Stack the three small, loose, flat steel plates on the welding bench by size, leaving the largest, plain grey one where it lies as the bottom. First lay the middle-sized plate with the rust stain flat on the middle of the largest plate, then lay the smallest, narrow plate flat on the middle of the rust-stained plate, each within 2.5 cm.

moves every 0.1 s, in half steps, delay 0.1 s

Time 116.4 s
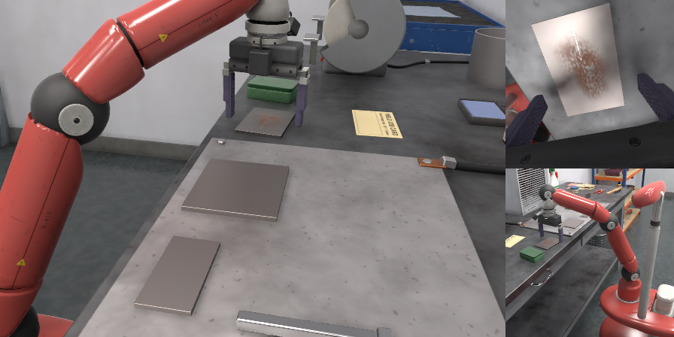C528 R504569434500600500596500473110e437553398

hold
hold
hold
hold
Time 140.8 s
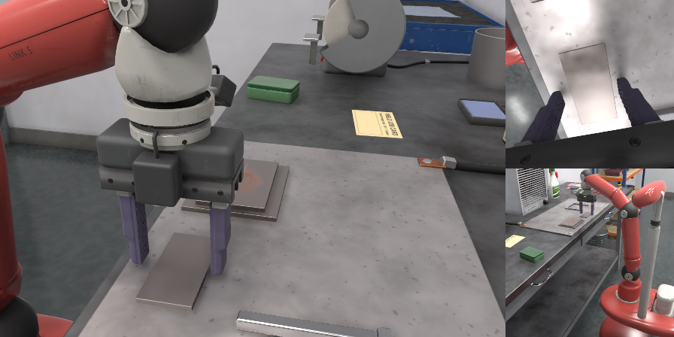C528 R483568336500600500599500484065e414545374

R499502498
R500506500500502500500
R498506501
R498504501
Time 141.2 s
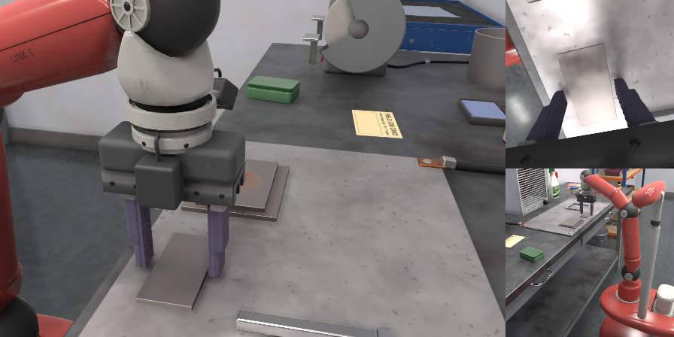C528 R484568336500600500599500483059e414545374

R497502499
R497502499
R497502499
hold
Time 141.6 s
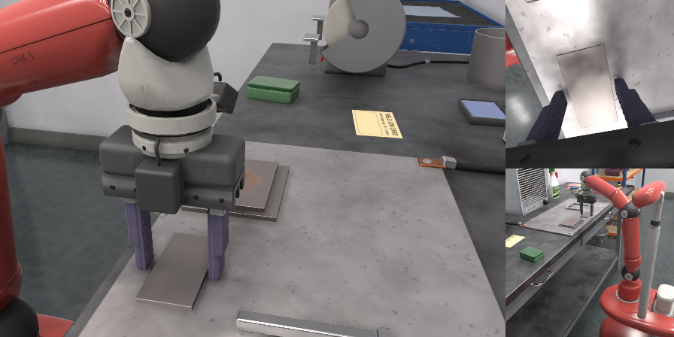C528 R484569336500600500599500483059e413545374

R500500500
hold
R497502499
hold
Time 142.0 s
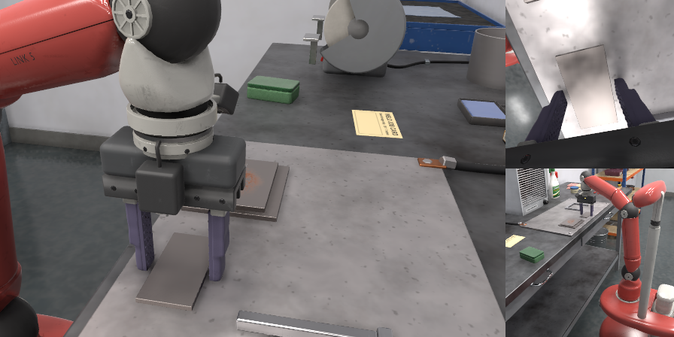C528 R484569336500600500599500483059e413545374

hold
hold
hold
R497502499500500500496
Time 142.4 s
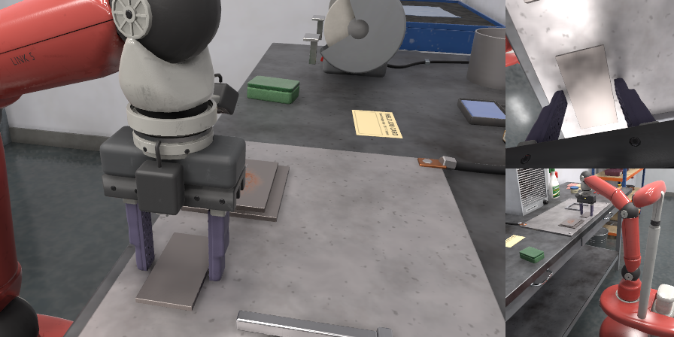C528 R484569336500600500599500483059e413545374

hold
R497502499500500500496
R497502499500500500496
hold
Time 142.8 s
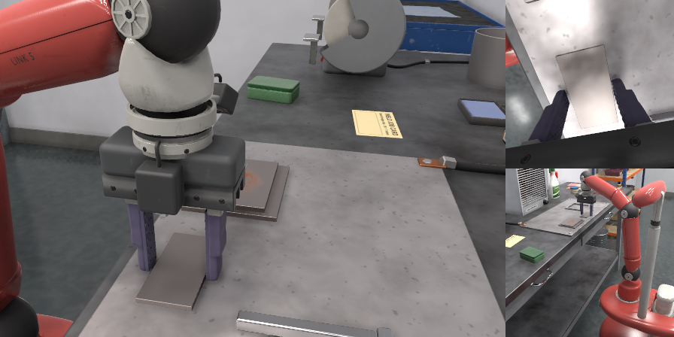C528 R484569336500600500599500483051e413545374

R499502498500500500496
hold
hold
hold
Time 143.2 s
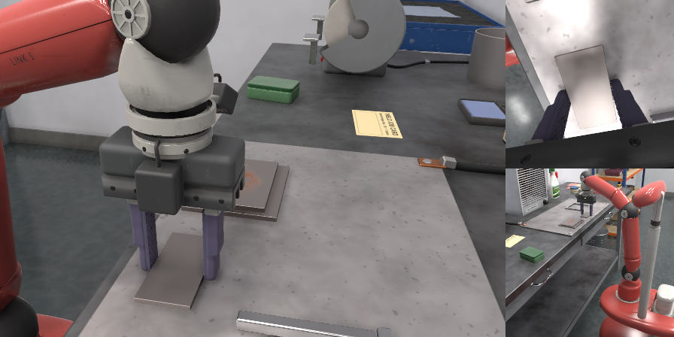C528 R484569336500600500599500483050e413545374

hold
R499500498
hold
R497498499
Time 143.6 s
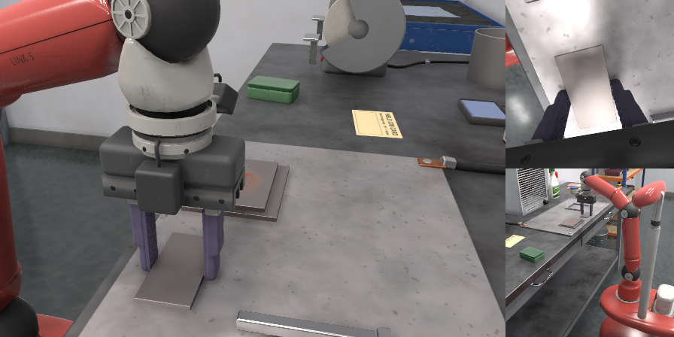C528 R484569336500600500599500483050e413545374

R497496499
R497494499
R499492498
hold
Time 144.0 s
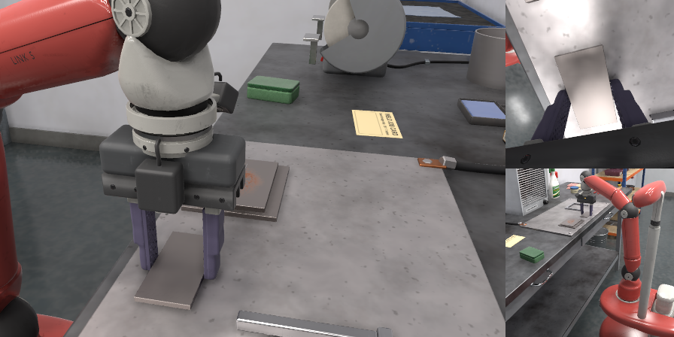C528 R484569336500600500599500483050e413545374

R497494499
R496494500
R497494499
hold
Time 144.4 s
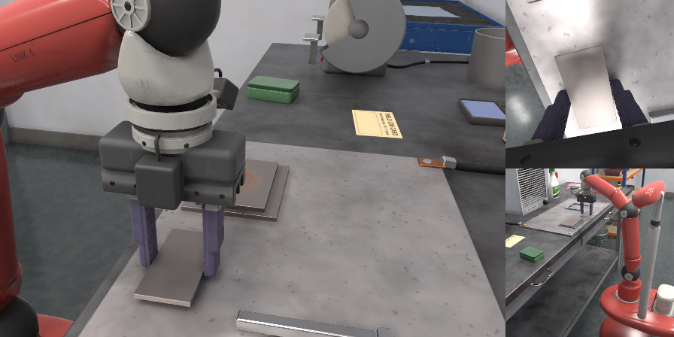C528 R484568336500600500599500483050e414545374

R498496501
hold
R497496499
hold
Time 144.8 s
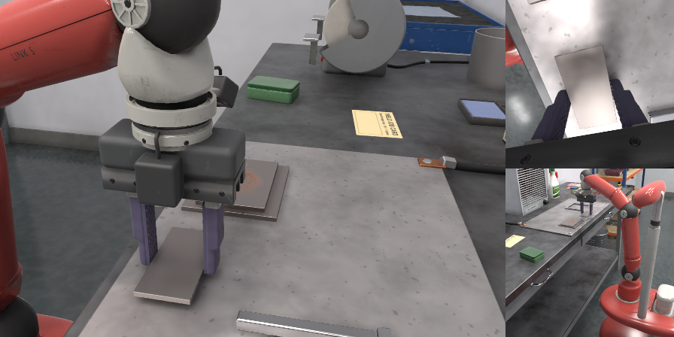C528 R484568336500600500599500483050e414545374

R500498500
R499496503
R501494506
R500490509
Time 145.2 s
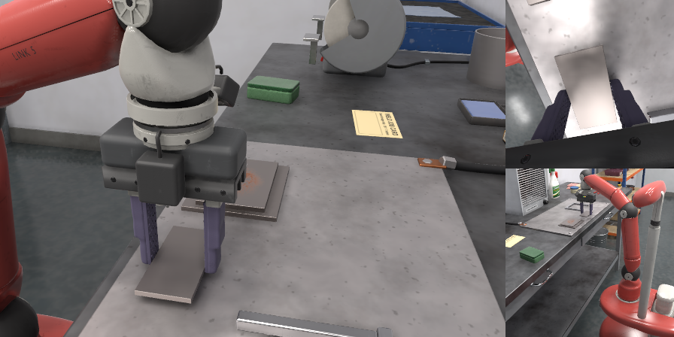C528 R484568336500600500599500483050e414545374

R501490513
R502490514
R504490518
R505490522
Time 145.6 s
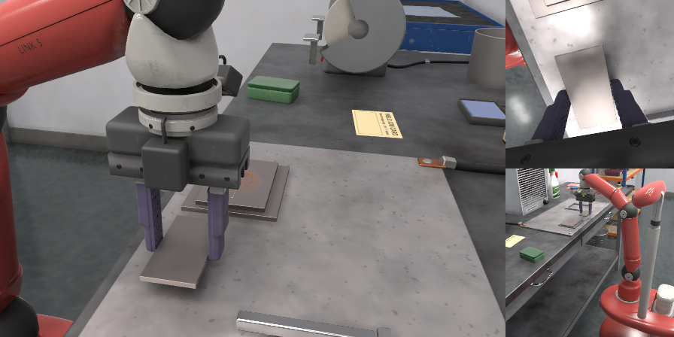C528 R485566339500600500599500483050e414545374

R507492525
R507492525
R506494528
R507496530
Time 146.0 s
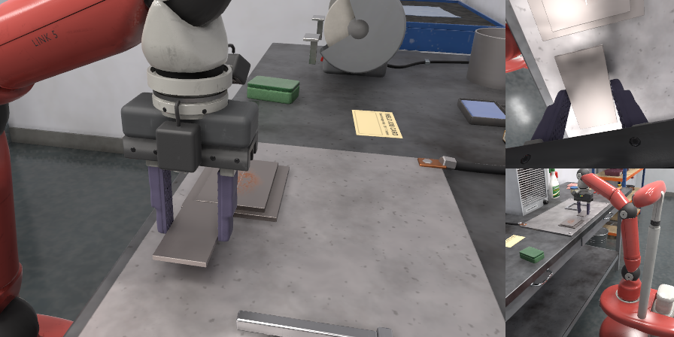C528 R487564345500600500599500483050e415545374

R509498531
R509498531
R508498534
R508498534
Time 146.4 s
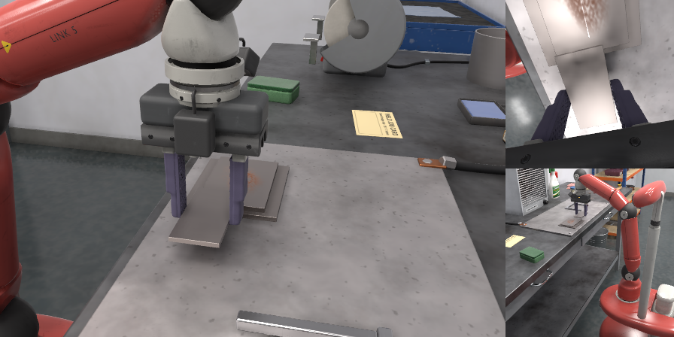C528 R489564352500600500599500483050e415545375

R508498534
R508498534
R507498532
R507498532
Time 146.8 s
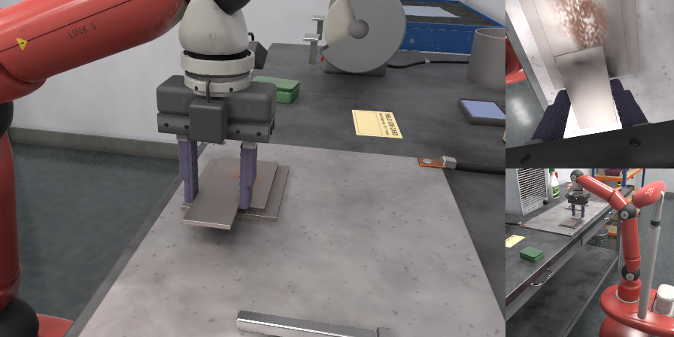C528 R491564359500600500599500483050e415545376

R507498532
R507498530
R508498527
R508498527
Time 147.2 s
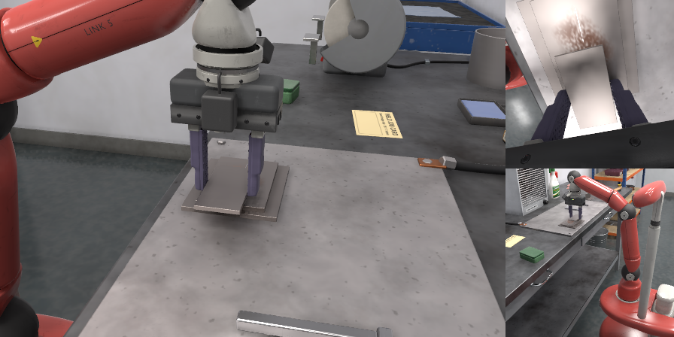C528 R493564366500600500599500483050e416545377

R507500525
R505500522
R504500518
R503500516
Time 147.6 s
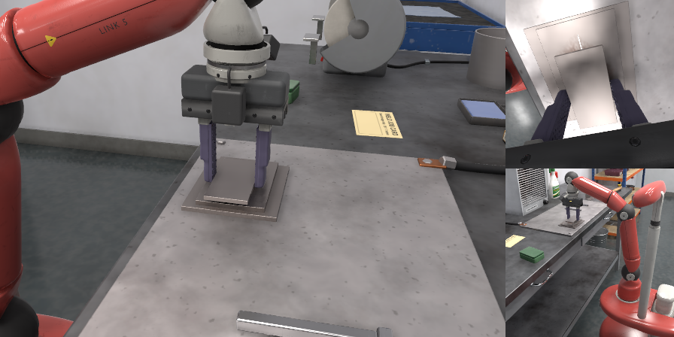C528 R495565372500600500599500483050e417546378

R502500514
R502500510
R501500506
R500498504
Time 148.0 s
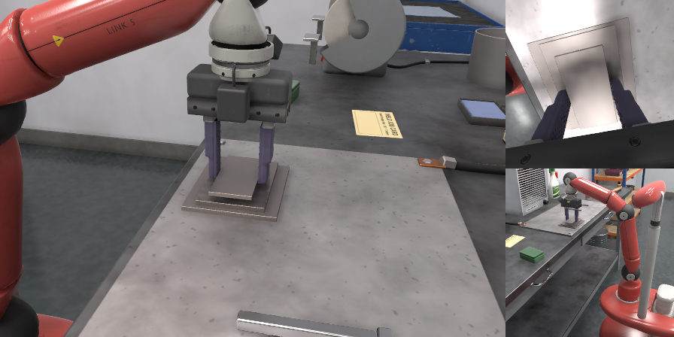C528 R496565375500600500599500483050e418546379

hold
hold
hold
hold
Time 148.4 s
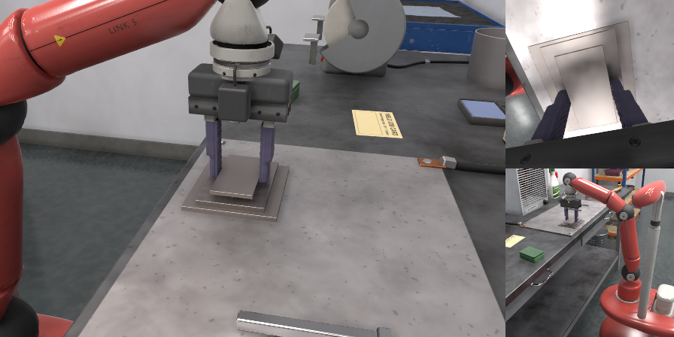C528 R496565376500600500599500483050e418546379

hold
hold
R497500497
hold
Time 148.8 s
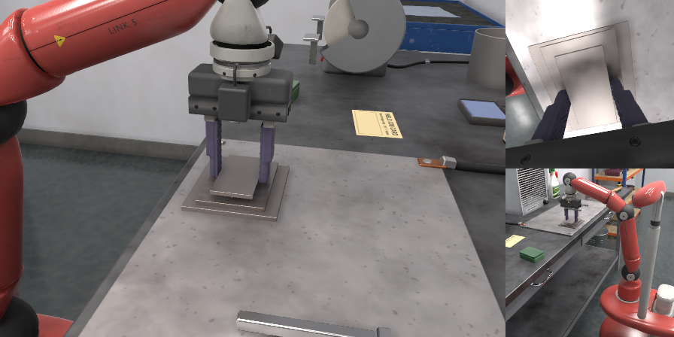C528 R496565376500600500599500483050e418546379

R499500498
R499500498
hold
R497500499
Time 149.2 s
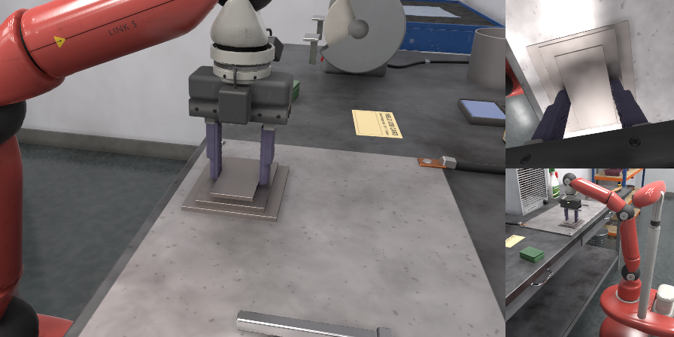C528 R496566376500600500599500483050e418546379

hold
R497500499
R497500499
R497500499
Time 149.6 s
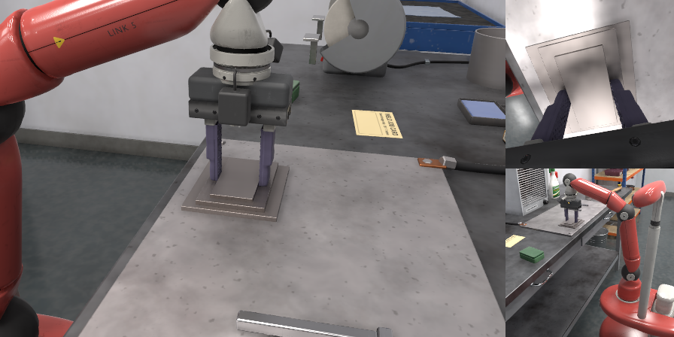C528 R496566376500600500599500483050e418546379

R497502499
R497498499
hold
hold
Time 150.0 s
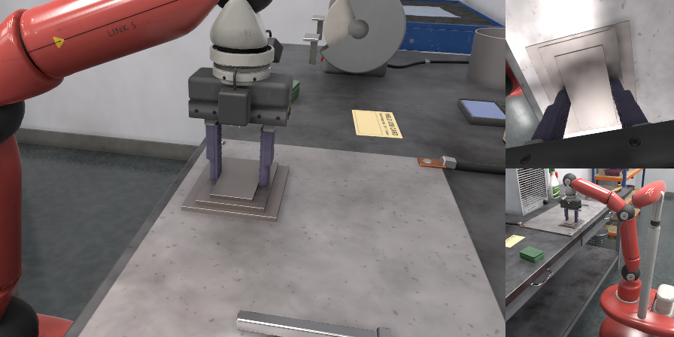C528 R496566376500600500599500483050e418546379

hold
hold
hold
R497498499500500500514
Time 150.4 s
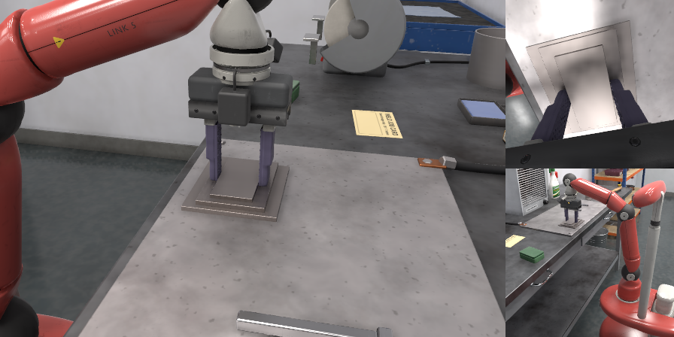C528 R496566376500600500599500483050e417546379

R497498499500500500512
hold
hold
hold
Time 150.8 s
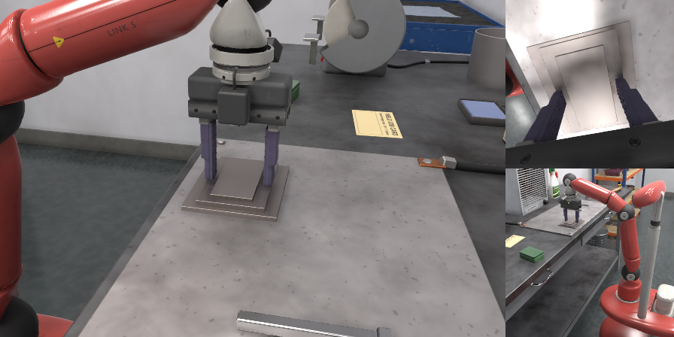C528 R496566376500600500599500483062e418546379

hold
R499494498
R499488498501498497506
R497484499
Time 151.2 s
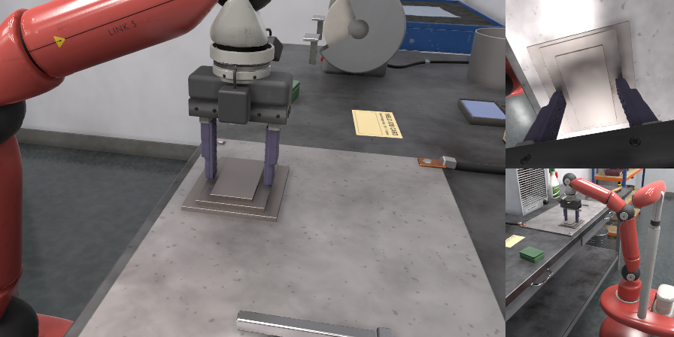C528 R496566376500600500599500483062e418546379

R494478501501500497521
R492478506
R486478513502500499528
R475482524501500497500
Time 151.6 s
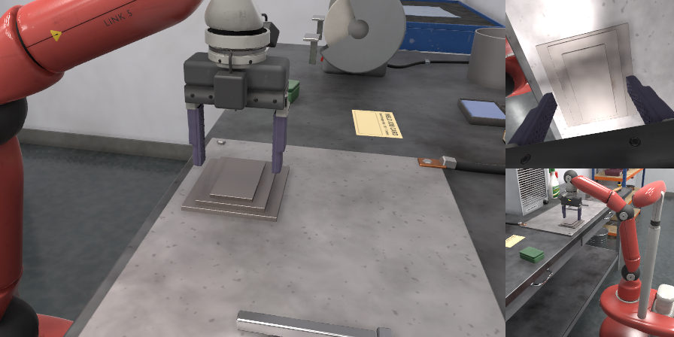C528 R495562376501600500599499484086e418546379

R468482531
R465484535501500497500
R467486534501500497500
R465486535501500497500
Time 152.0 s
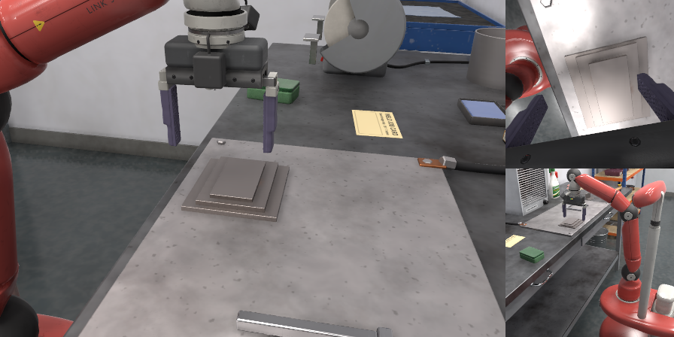C528 R489558384503600501599497484110e413545379

R462486534503500497500
R461488535503500497500
R461488535503500497500
R463488536501500497500
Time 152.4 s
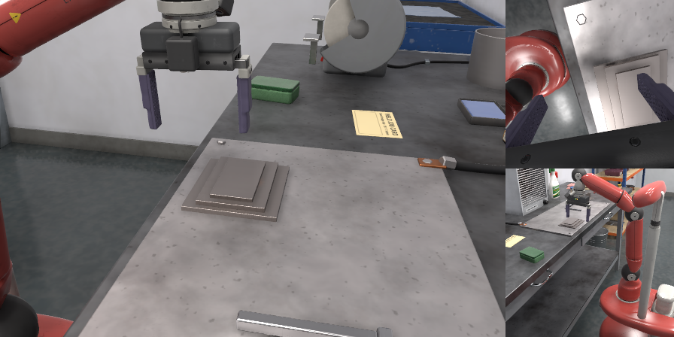C528 R481556392506600502598494483110e406545379

R465490535501500497500
R464492533501500497500
R465492530501500497500
R470494526501500497500
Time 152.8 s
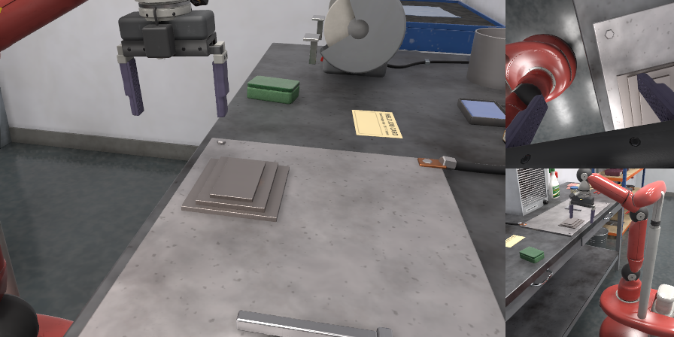C528 R473554400508600503598492483110e400545378

R473496523503500497500
R476498519
R479498516
R487498510
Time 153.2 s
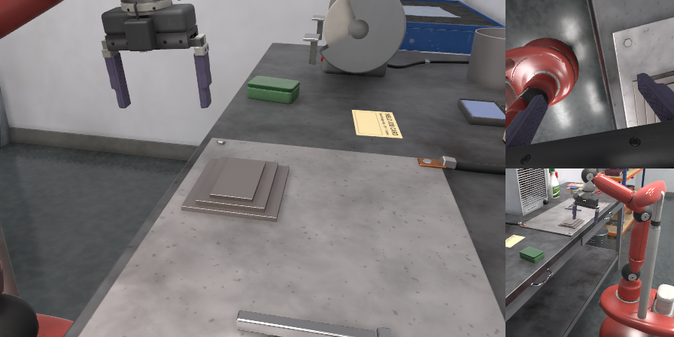C528 R468553405510599504598491483110e395545378

R492498506
hold
R497500499
hold
